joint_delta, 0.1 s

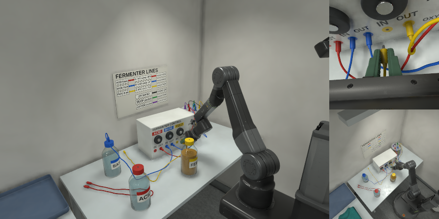R joints 20 44 92 82 21 -79, 619 -124 856, 70 14 -71, -13 -94 -31, 12. Torso joints 430. Base. Camera -205 795 1537, 70 -64 -33, -68 -73 -3

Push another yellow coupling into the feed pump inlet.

R515529494564510420488 B500500500
